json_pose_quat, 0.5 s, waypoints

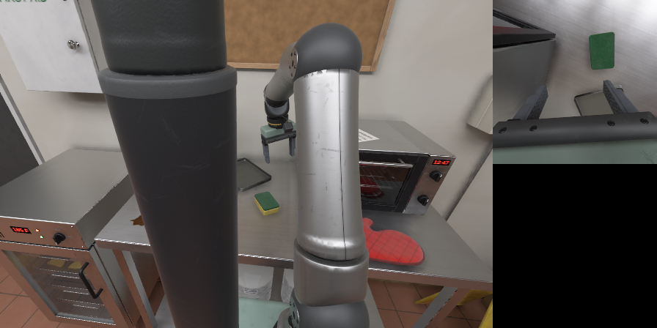R 555 70 200, 5 -13 -99, -43 89 -14, 86. Base. Camera -160 108 579, 86 10 -51, 12 -99 1
{"arm": {"position": [0.555, 0.070, 0.200], "rotation": [0.010, -0.223, 0.972, -0.072], "gripper": 0.086}, "base": [0.000, 0.000, 0.000]}

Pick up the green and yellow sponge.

{"arm": {"position": [0.518, 0.097, 0.095], "rotation": [0.000, -0.245, 0.969, -0.011]}}
